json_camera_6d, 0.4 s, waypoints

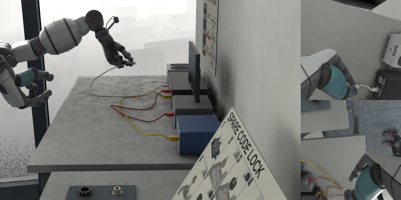R -293 -40 1231, 59 -16 79, -18 93 33, 12, tips 22 35 153, 23 81 155, 9 55 92. L -96 -168 1934, 71 46 -54, 12 -83 -54, 0, tips 24 -44 154, 25 -66 155, 9 -56 79. Base. Camera 556, -1 -95 -31
{"right": {"position": [-0.293, -0.040, 1.231], "rotation": [0.784, 0.342, -0.519, -0.184, 0.925, 0.332], "gripper": 0.012, "thumb": [0.022, 0.035, 0.153], "index": [0.023, 0.081, 0.155], "middle": [0.009, 0.055, 0.092]}, "left": {"position": [-0.096, -0.168, 1.934], "rotation": [0.697, -0.318, 0.643, 0.124, -0.830, -0.544], "gripper": 0.000, "thumb": [0.024, -0.044, 0.154], "index": [0.025, -0.066, 0.155], "middle": [0.009, -0.056, 0.079]}, "base": [0.000, 0.000, 0.000]}

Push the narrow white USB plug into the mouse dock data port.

{"right": {"position": [-0.293, -0.040, 1.231], "rotation": [0.784, 0.342, -0.518, -0.184, 0.925, 0.332], "gripper": 0.013, "thumb": [0.022, 0.034, 0.154], "index": [0.023, 0.081, 0.155], "middle": [0.009, 0.055, 0.092]}, "left": {"position": [-0.065, -0.174, 2.017], "rotation": [0.530, -0.190, 0.826, 0.211, -0.915, -0.345], "gripper": 0.000, "thumb": [0.028, -0.061, 0.149], "index": [0.028, -0.049, 0.150], "middle": [0.009, -0.056, 0.079]}, "base": [0.000, 0.000, 0.000]}
